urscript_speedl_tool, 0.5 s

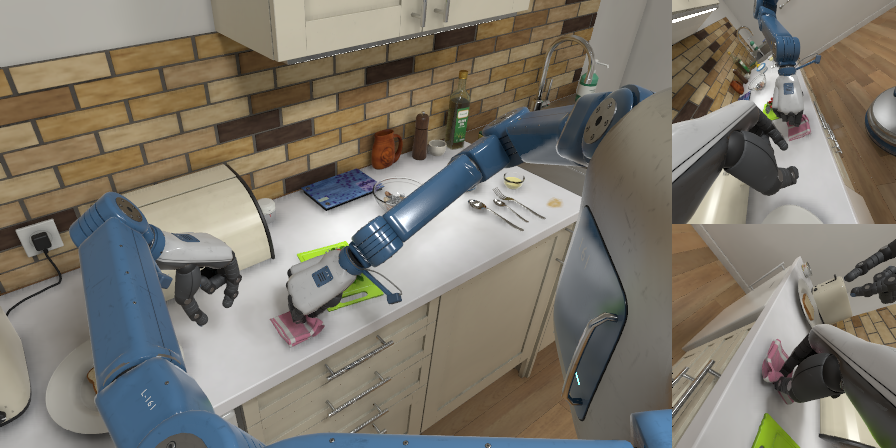R -77 833 813, -20 90 38, -89 -1 -46, 0, tips 21 62 176, 23 82 178, 10 63 90, -14 60 80, -31 60 73. L -240 659 666, 0 100 1, -67 1 -74, 20, tips 21 -37 177, 22 -96 178, 9 -62 105, -14 -57 94, -30 -55 85. Camera 1765, -1 58 82, 100 2 0

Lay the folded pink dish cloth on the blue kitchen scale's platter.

speedl(in_tool([-0.036, 0.016, -0.066, -0.05, 0.03, 0.03]), a=5) # right
rq_move(255) # right
set_thumb([0.000, 0.000, 0.000]) # right
set_index([0.000, 0.000, 0.000]) # right
set_middle([0.000, 0.000, 0.000]) # right
set_ring([-0.001, 0.002, -0.002]) # right
set_little([0.000, 0.000, 0.000]) # right
speedl(in_tool([-0.001, 0.000, 0.001, 0.00, 0.00, 0.00]), a=5) # left
rq_move(218) # left
set_thumb([0.000, 0.000, 0.000]) # left
set_index([0.000, 0.000, 0.000]) # left
set_middle([0.000, 0.000, 0.000]) # left
set_ring([0.000, 0.000, 0.000]) # left
set_little([0.000, 0.000, 0.000]) # left
